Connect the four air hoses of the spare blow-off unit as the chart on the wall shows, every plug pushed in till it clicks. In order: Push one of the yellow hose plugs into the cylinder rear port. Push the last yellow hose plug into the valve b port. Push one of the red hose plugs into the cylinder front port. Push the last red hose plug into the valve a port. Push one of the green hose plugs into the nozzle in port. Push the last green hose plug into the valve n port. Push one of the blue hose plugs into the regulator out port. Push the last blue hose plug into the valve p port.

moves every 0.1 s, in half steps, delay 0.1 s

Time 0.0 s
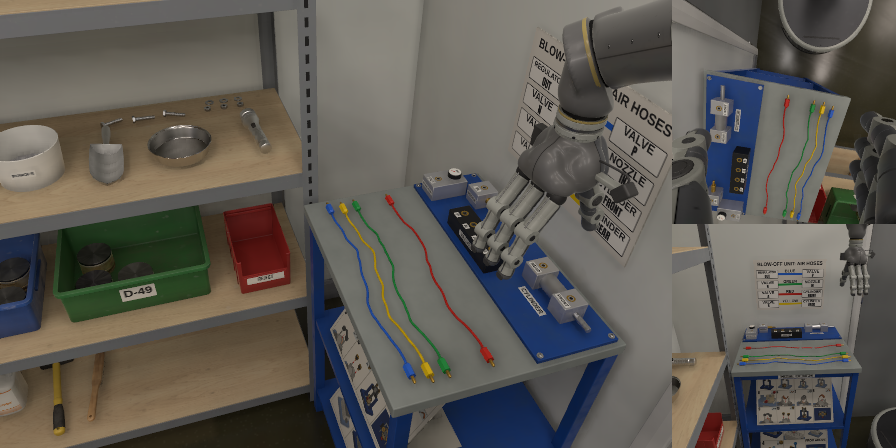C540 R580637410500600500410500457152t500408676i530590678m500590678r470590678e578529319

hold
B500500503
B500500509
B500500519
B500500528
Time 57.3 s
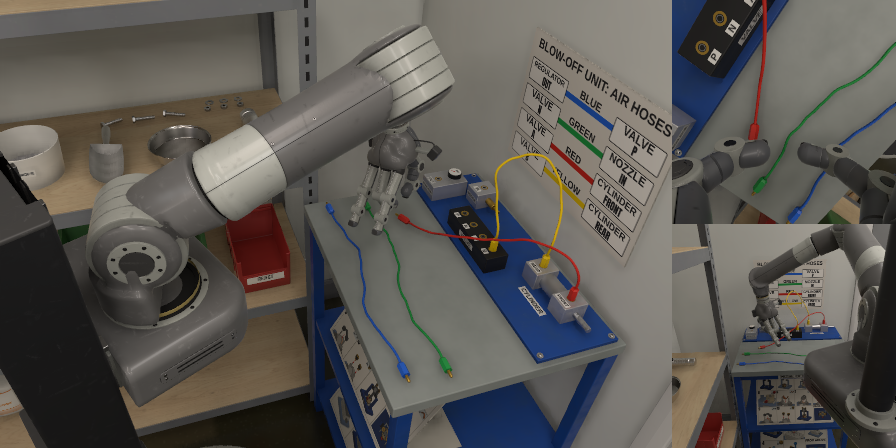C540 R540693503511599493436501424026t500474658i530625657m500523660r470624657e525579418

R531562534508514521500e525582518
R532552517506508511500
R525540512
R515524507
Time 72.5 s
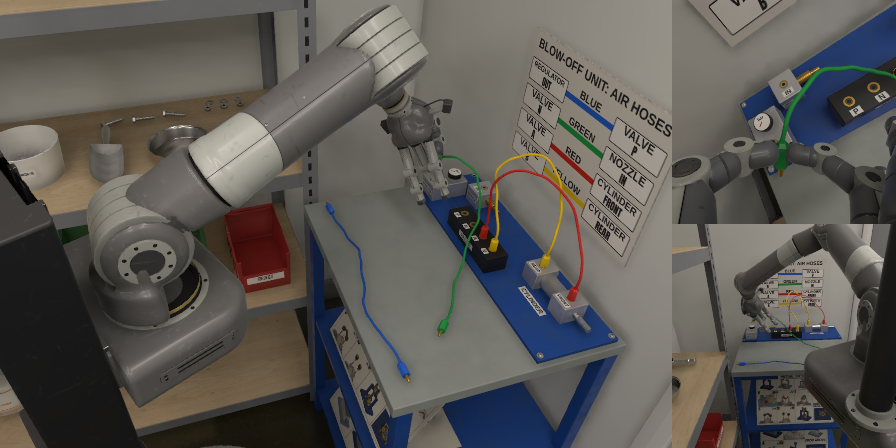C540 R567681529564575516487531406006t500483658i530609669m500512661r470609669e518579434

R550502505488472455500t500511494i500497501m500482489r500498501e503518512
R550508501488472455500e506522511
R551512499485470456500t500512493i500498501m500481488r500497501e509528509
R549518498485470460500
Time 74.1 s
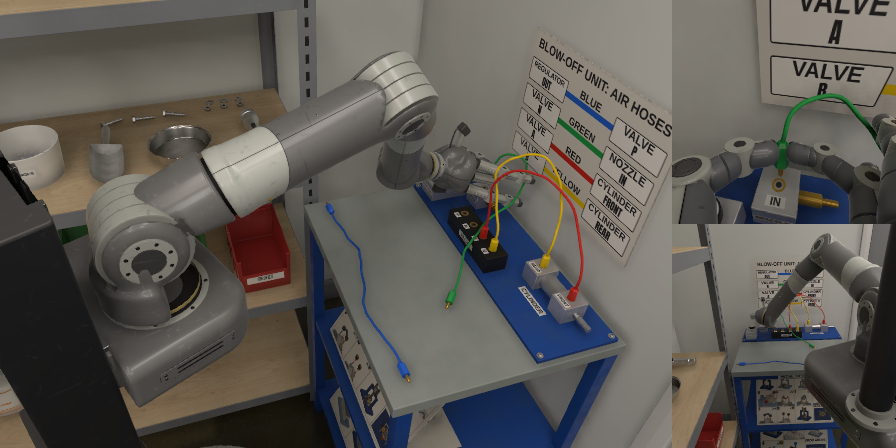C540 R596689530585531542544500410006t500483658i530600674m500512661r470599674e524596436

R499526502
R500522500t500519488i500498501m500470479r500497501
R499516497
R498510499
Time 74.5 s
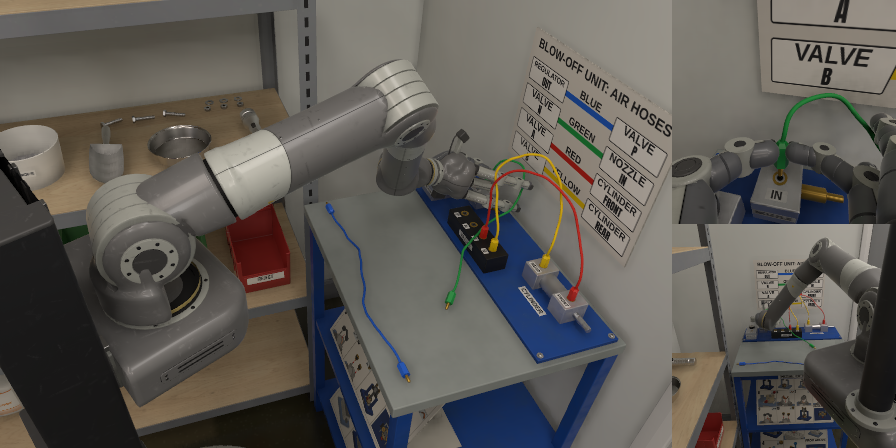C540 R596695530585531542544500410005t500483659i530598675m500512661r470596675e525600437

R500508500
R498508499
R495508498
R493508497
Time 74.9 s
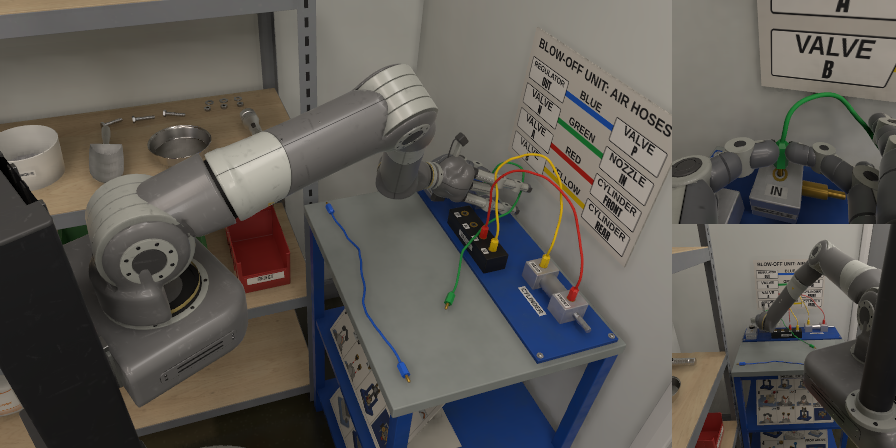C540 R596696530585530542544500410005t500483659i530597676m500511661r470595676e525601437

R489508495
R485510493
R484510493t500521487i500498500m500470477r500499501
R482510492
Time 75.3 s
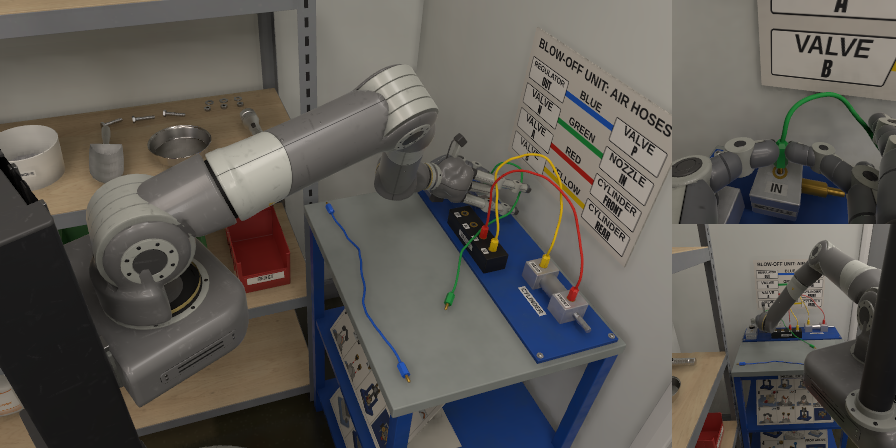C540 R595696530586530542544500410005t500483659i530597676m500511662r470595676e525601437

R484510493
hold
R489510495
hold
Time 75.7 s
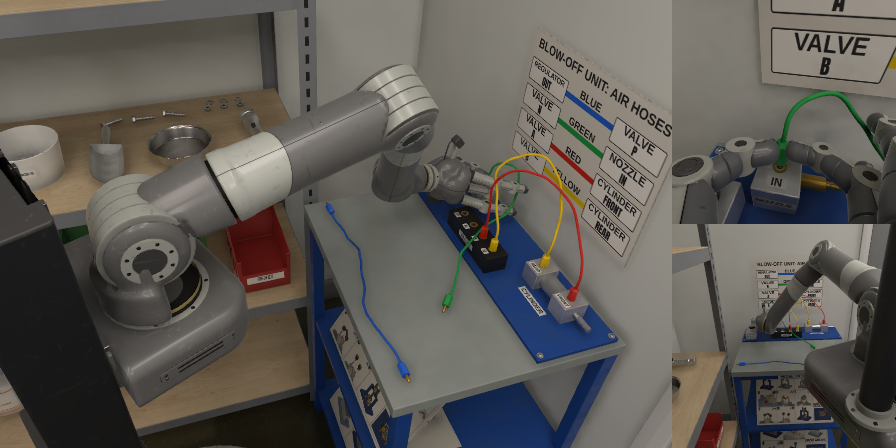C540 R594696529586529542544500410005t500483660i530595676m500511662r470595676e525601437

hold
hold
hold
hold
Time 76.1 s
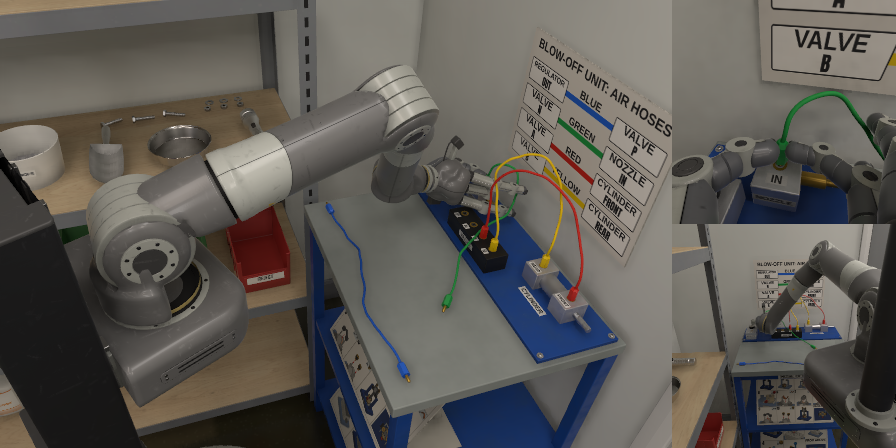C540 R594697529586530542544500410005t500483660i530595676m500511662r470595676e525601437

R489506495496500509500
R487508494490500517500
R487512494488500521500t500522485i500499501m500468476
R485516495490500522500
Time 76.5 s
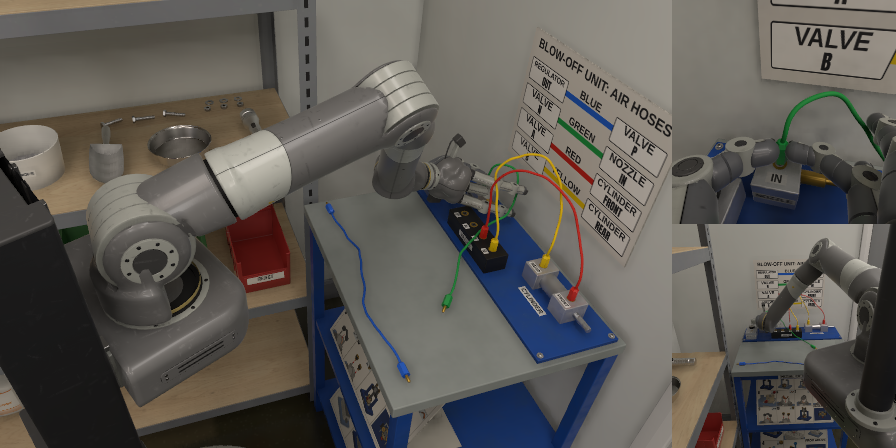C540 R594697529584535541544500410005t500483661i530595676m500511663r470595676e524598437

R485520495490498522500
R485524495492498518500
R485528495494500513500
R486530498
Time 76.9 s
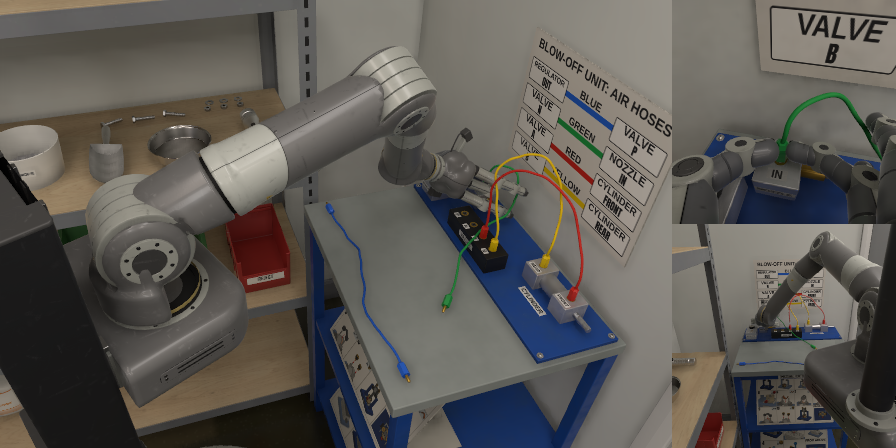C540 R594698529579547539544500410006t500483661i530595676m500512663r470595676e523594436

hold
R488526497
hold
hold
R491516496t500520486i500503499m500470478r500503498
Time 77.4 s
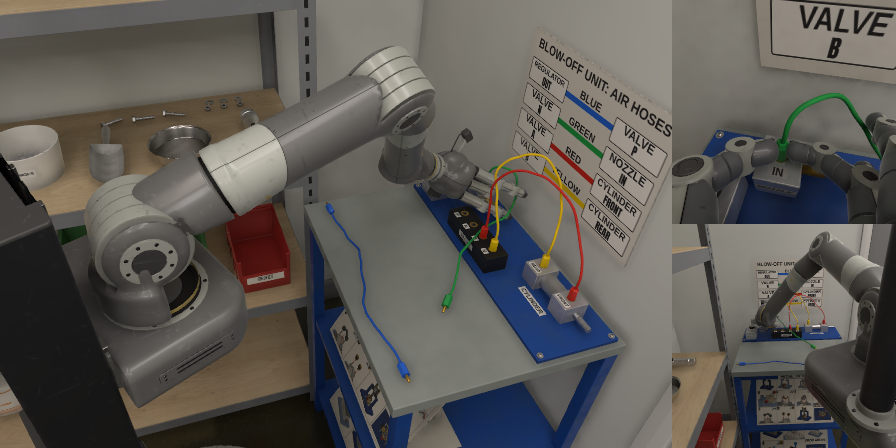C540 R594698529579547539544500410006t500483661i530595676m500512663r470595676e523594437

R495506498t500509491i500514492m500485487r500514492
R496504498t500497497i500517491m500504495r500517490
R496502498t500492497i500525483m500511497r500522486
R494500495t500491498i500517488m500512498r500519487
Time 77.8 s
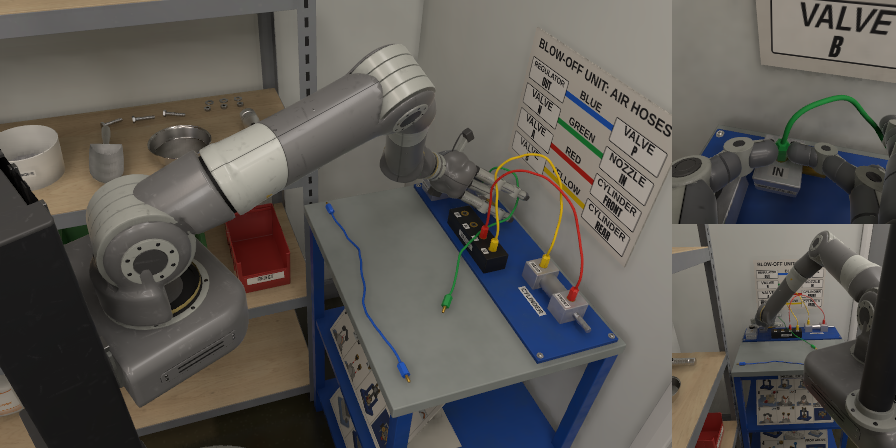C540 R593699529578549538544500410009t500482659i530610669m500514660r470608669e523593437

R494498495i500511491r500513490
R482496492t500497500i500505496m500504500e502492490
R467490489
R445482486496496505500i500502498m500499500r500505496
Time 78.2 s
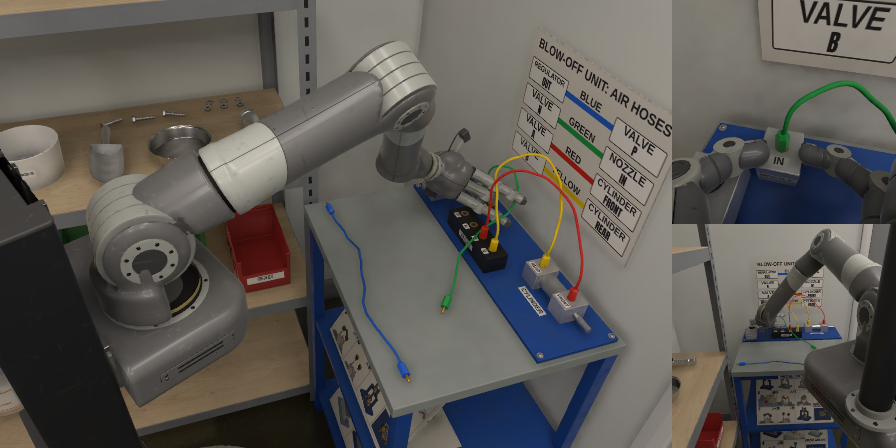C540 R590698528578550538544500410027t500474658i530623658m500524660r470621660e523592436

R422474484493494510500r500505496
R402462479493490516500
R388454475492484523500r500502498
R383450468496482527500m500500501e467406447
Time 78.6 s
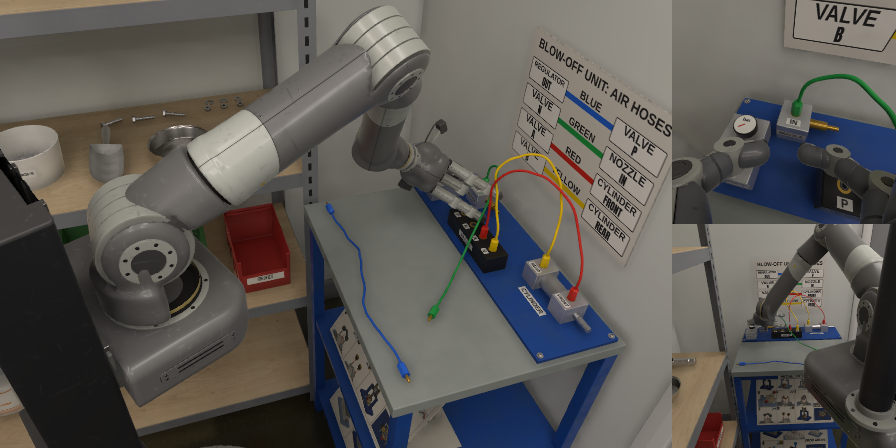C540 R571691524570558541550500414026t500474658i530625657m500523659r470624657e519579432

R385454458501482527500e470414431
R411464426501480527500e472422408
R441474394499478526500e462420397
R474482374494476523500e457428397
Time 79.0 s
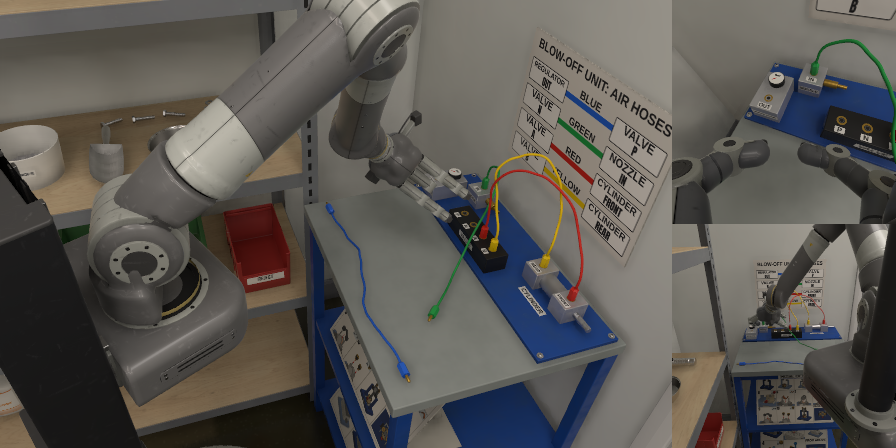C540 R547682507549571551562512423026t500474658i530625657m500524660r470625657e509555411

R496490364486476522500
R511500364476476520500
R516504369470476517500
R515502390469480514500
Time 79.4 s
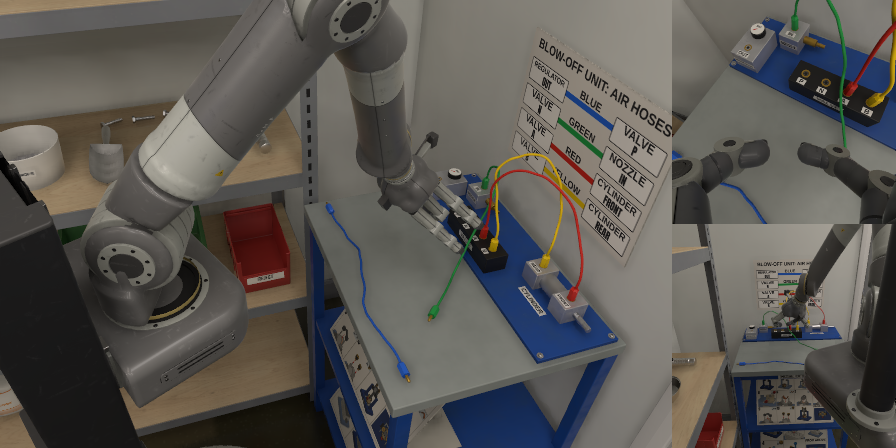C540 R548681481532583547572511432026t500474658i530625657m500524660r470625657e501545398

R514500407469484510500e441466552
R515500414466486507500e453478551
R516504402461486509500
R520506388456484510500
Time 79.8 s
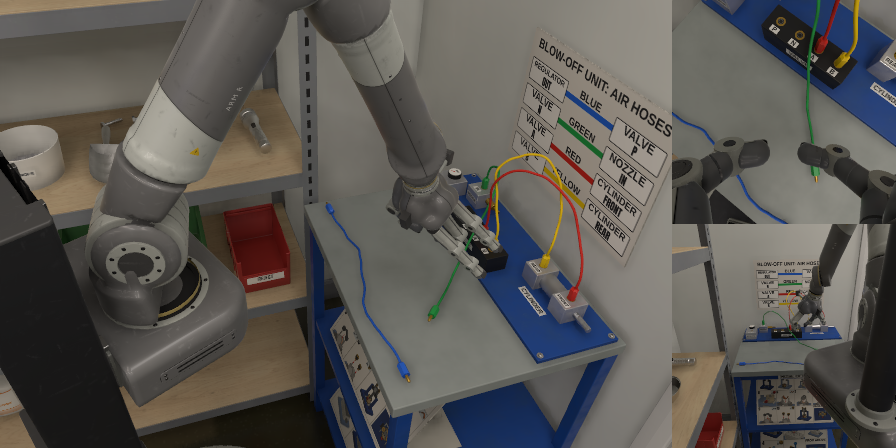C540 R550682460521593529580501440026t500474658i530625657m500524660r470625657e489538404

R531522398457484511500
R542544418461486513500
R549556450470488513500
R549556480480492511500
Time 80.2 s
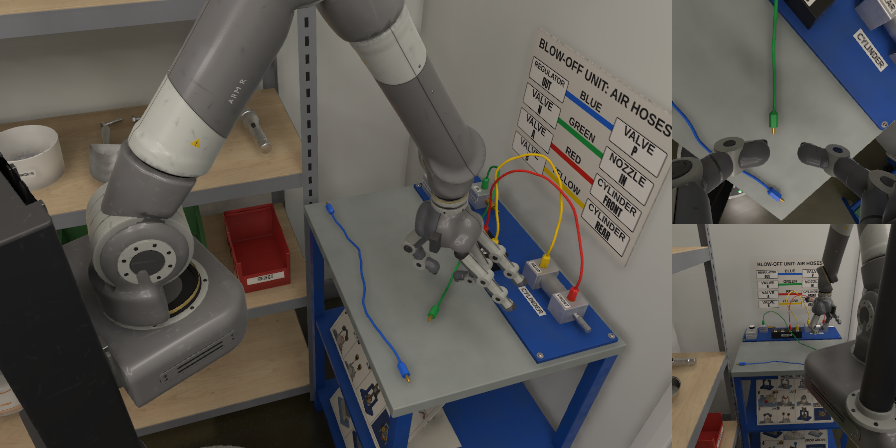C540 R558690438509600502587494452026t500474658i530625657m500524660r470625657e495544416

R540550499487496505500
R532542508
R519526506
hold
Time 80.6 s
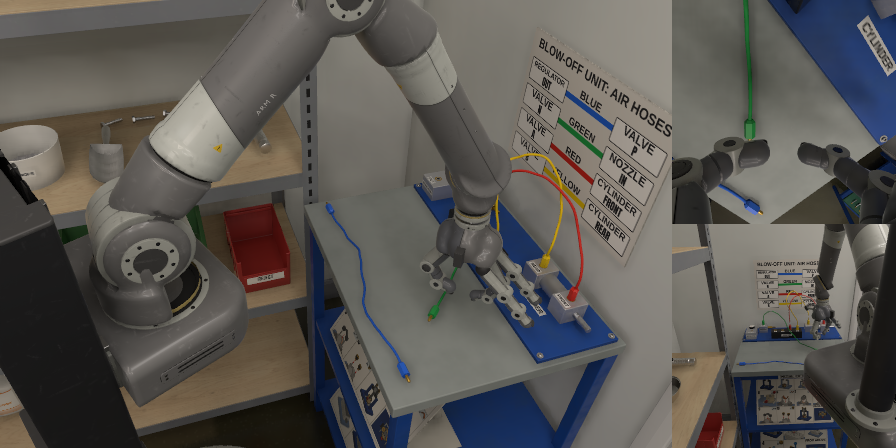C540 R565699439506600497588493454026t500474658i530625657m500524660r470625657e503552421

hold
R500498500
hold
R492504503
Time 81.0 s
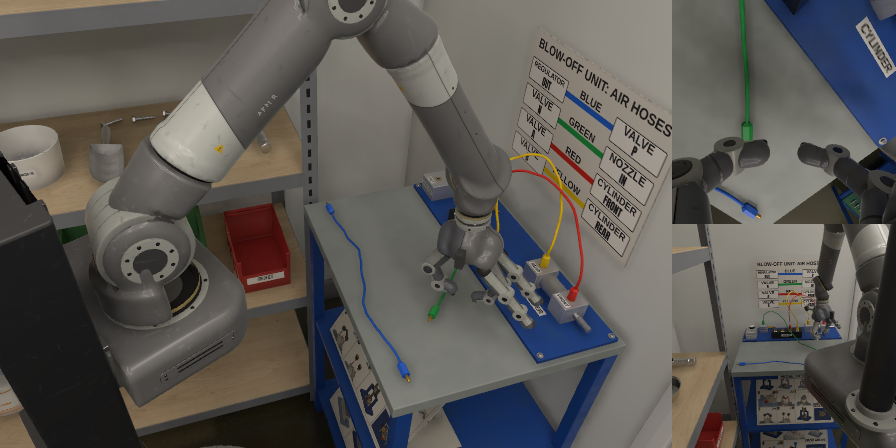C540 R565699439506600497588493454026t500474658i530625657m500524660r470625657e503553422

R480508506
R466516511501502503500
R456526515
R459534512501502503500
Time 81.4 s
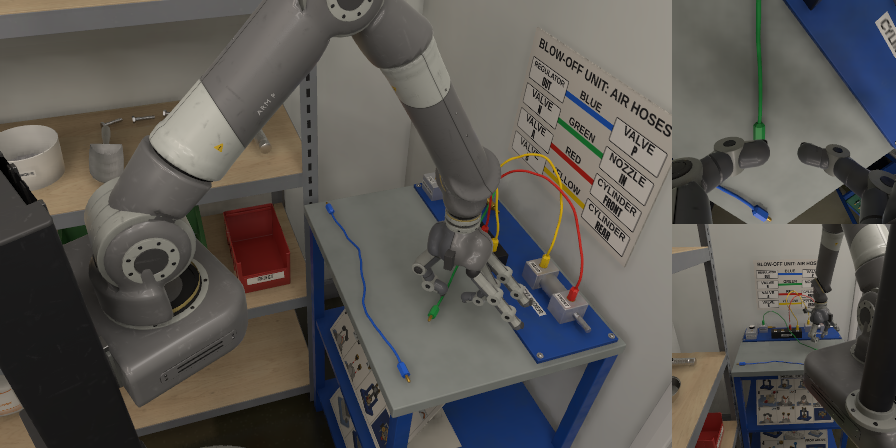C540 R560702441505600497588494453026t500474658i530625657m500524660r470625657e503553423

R472534509
R486532507
R494532504
R499530502
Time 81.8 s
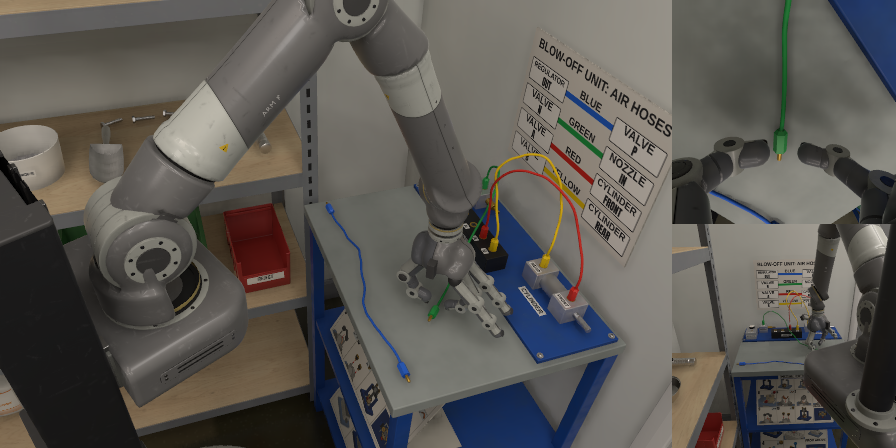C540 R554711443504600497588495452026t500474658i530625657m500524660r470625657e505557427

R500528500
R500522500
R499514502
R499508502
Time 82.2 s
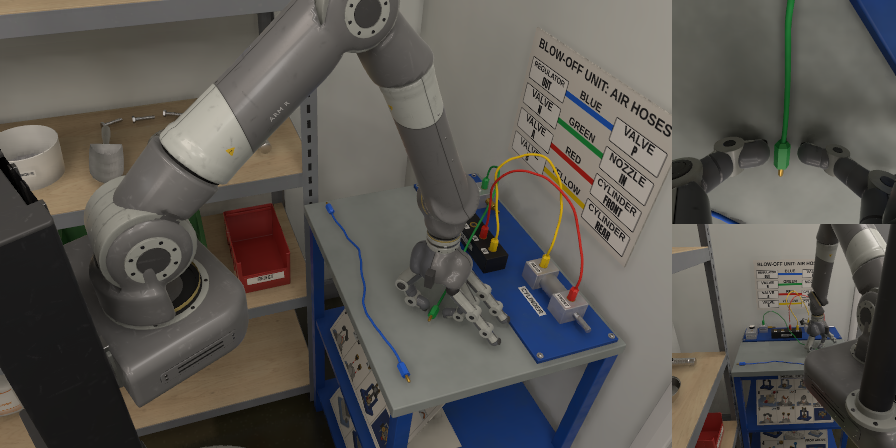C540 R554715443504600497588495452026t500474657i530625657m500524660r470625657e507560428

hold
hold
Rt500500502m500498500
Rt500503502m500495500
Rt500503501m500495500
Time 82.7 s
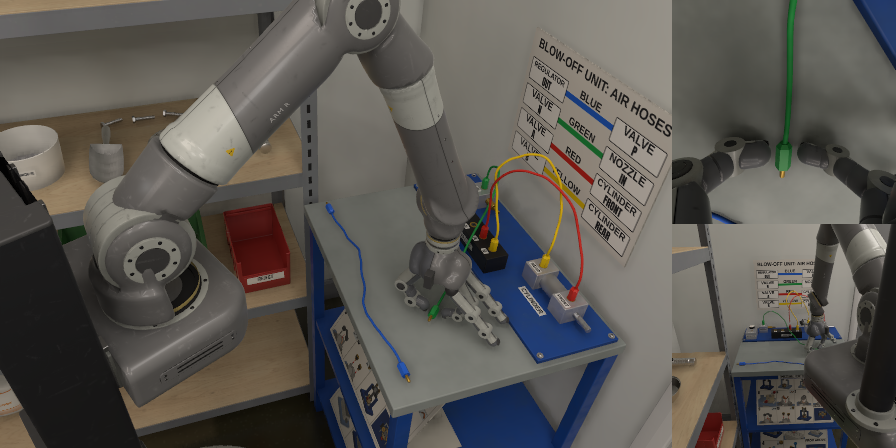C540 R554716443504600498588495452023t500476657i530625657m500522660r470625657e507560428

R503498499t500503501m500495500
R503490499t500503501m500495500
R500474500501502498500t500503501m500495500
R498460499502504496500t500504500m500495500
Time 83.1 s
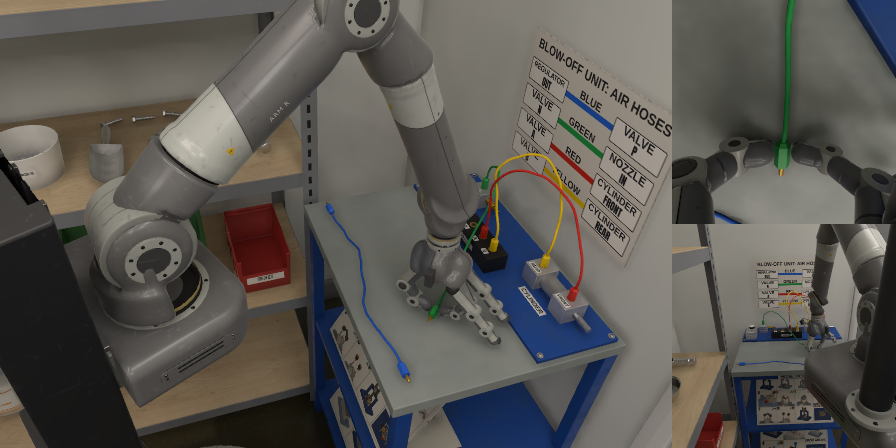C540 R554714443504600498588495452014t500479658i530625657m500516660r470625657e507559428

R497460501506510487500t500504500m500495500
R498466504512520475500t500504500m500495500
R497470507520526465500t500504500m500495500
R496470509526530461500t500505500m500495500
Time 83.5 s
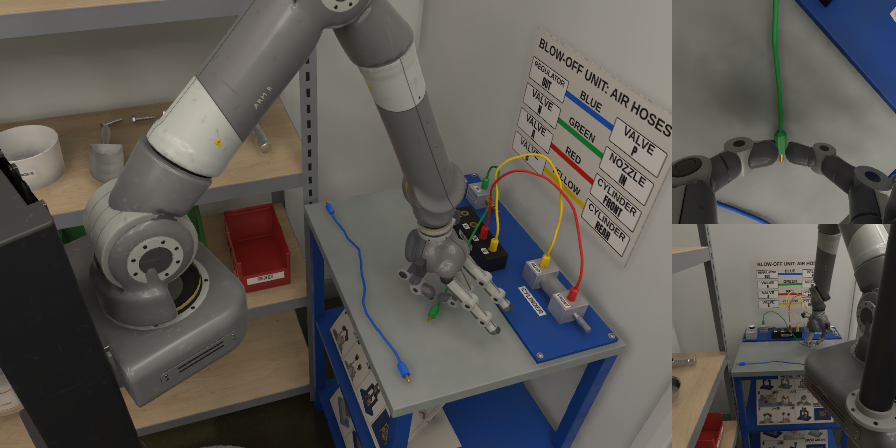C540 R554706444518598504580487442005t500483658i530625657m500511660r470625657e499552426

R498470510529530461500t500505500
R500470513532530460500t500505499e484484493
R503472517532530460500t500505499e494496504
R503474521533532462500t500504497i500498502m500492495r500498502
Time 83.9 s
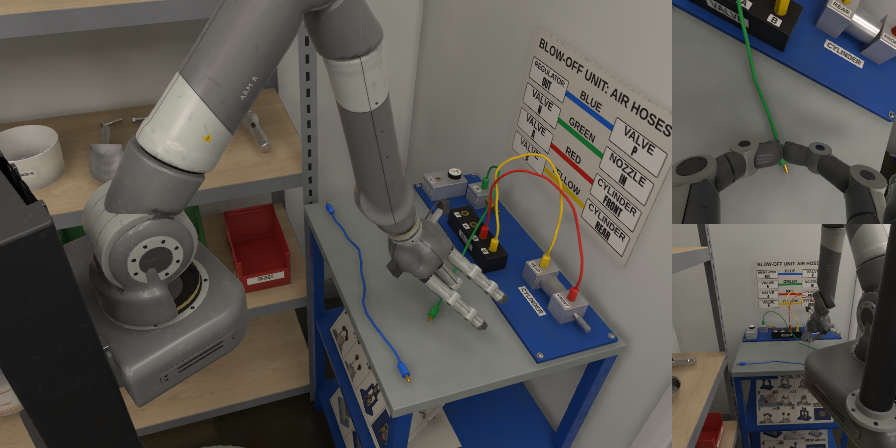C540 R555699447549586517559482421000t500487659i530625657m500508661r470625657e493546424

R506476525532534464500t500511493i500493506m500481488r500494505
R510476531530536463500t500516488m500473479r500493506
R512478541523538464500i500493506m500474480r500493506
R516480547517538468500t500516489i500492506r500492506
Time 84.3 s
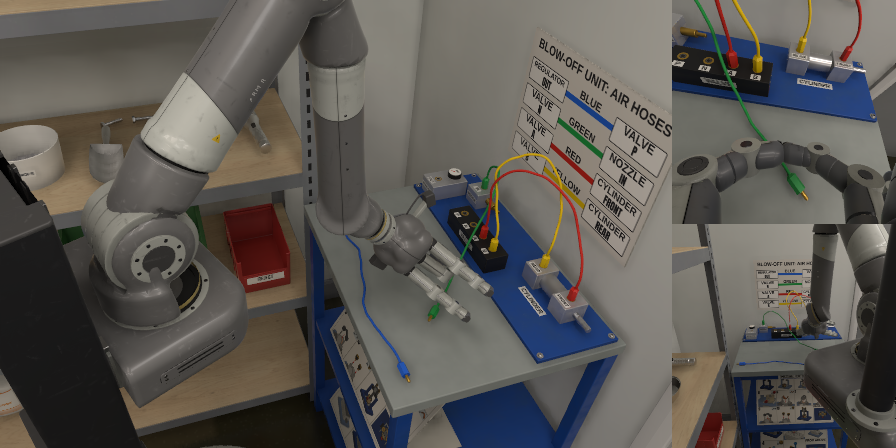C540 R557692453574565517531489406000t500489657i530619662m500506659r470619662e494549430

R517484554511538470500i500492506r500492506
R520486557505540474500i500492506r500492506
R520488562500540476500i500492505r500492505
R523484570496538476500i500494504
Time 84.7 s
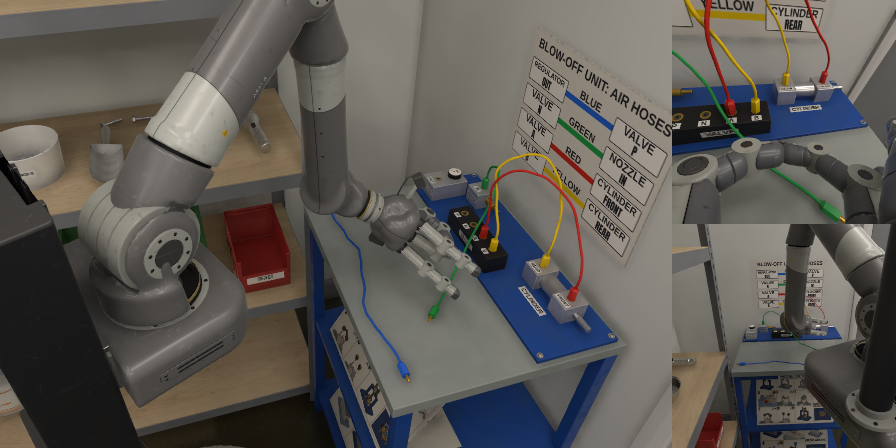C540 R562687464588547497501493400000t500489657i530611668m500506659r470611668e490558447

R528480579495538473500i500497502r500497502
R530482584496538474500i500497502r500496502
R536492585498532475500i500498501e492588567
R542502581502526477500i500499500r500497501e502598558
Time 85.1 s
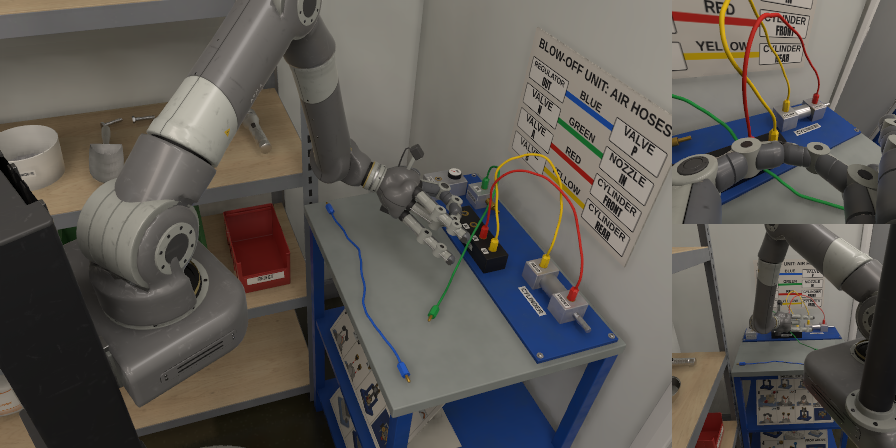C540 R568683480591529471471493404000t500489657i530605672m500506659r470604672e484571464

R546518567505518480500i500499500r500497502e508598545
R547530552503510484500i500498501r500496502
R542532533502504492500i500496502
R534528518i500496502r500498500
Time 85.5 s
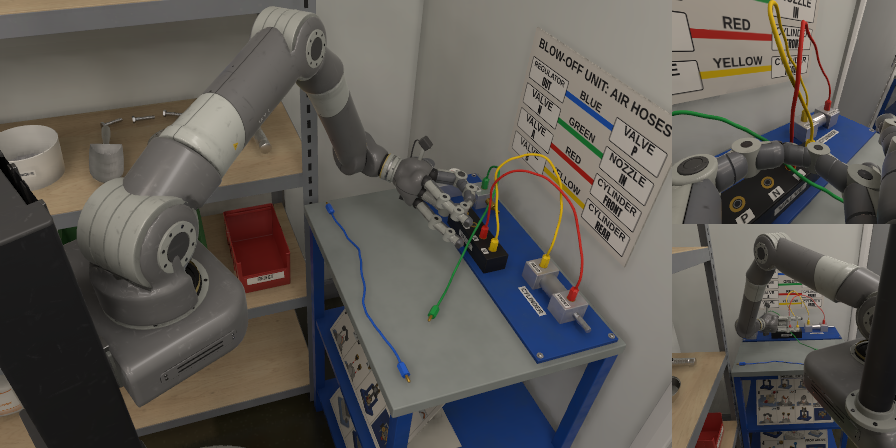C540 R578687493589517458458499409000t500489657i530603673m500506659r470599675e485592474

R519516506i500497502r500498500
R506506501i500497501r500497501
hold
Ri500499500r500498501
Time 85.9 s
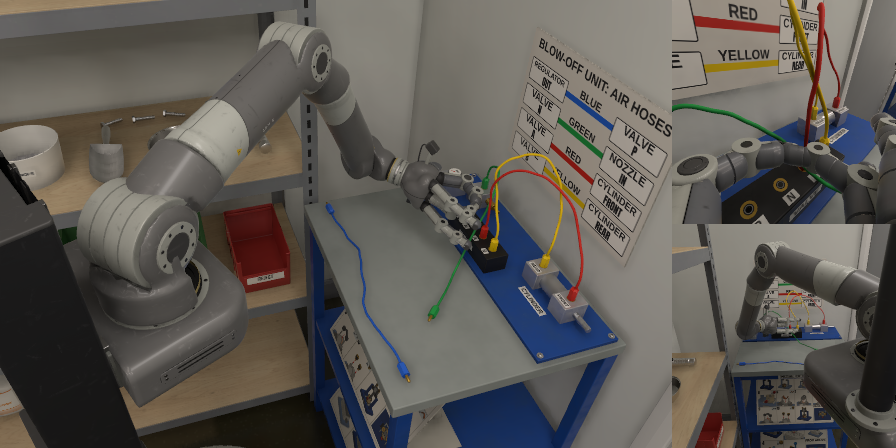C540 R581690495589517459458499409000t500489657i530598675m500506659r470596676e487599475

Ri500498500
R488496492t500510493i500505497m500483487r500506497
R475492482t500497498i500516491m500501496r500517491
R463486470499496506500t500487502i500523486m500515501r500522487
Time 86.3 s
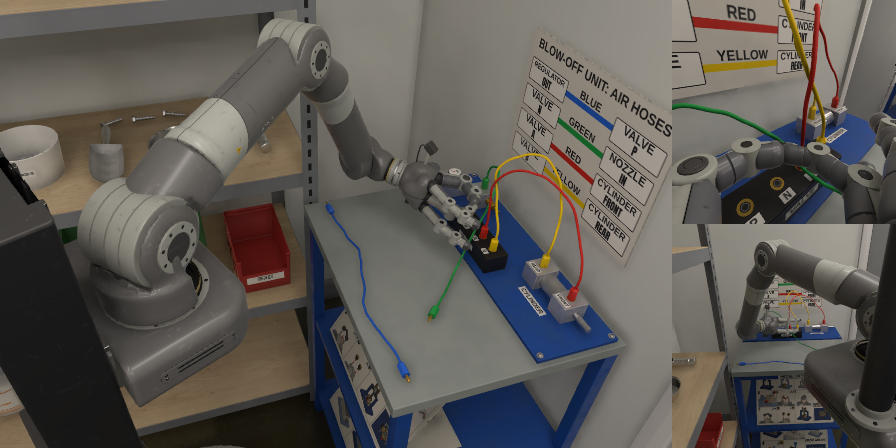C540 R580689494590518459459500409000t500489657i530599674m500506659r470598675e487597475

R460482458497490512500t500485503i500519487m500517502r500520487
R465480451497480525500t500488502i500513489r500515488e505400452
R470486449500472538500m500507501e520382423
R476486447505468542500e522380404
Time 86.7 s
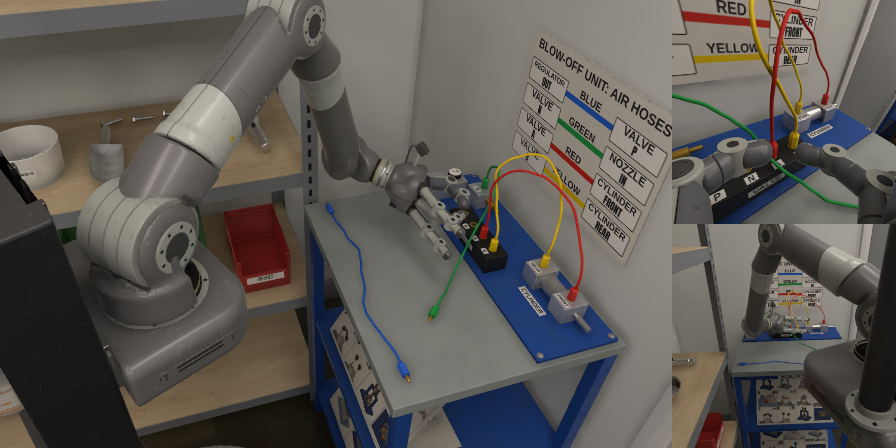C540 R572686485591530470471493405023t500476658i530622659m500522660r470622660e485581469

R476486447508466541500i500502499e519384390
R476488447510466540500
R480490447510464540500
R482494448509462539500
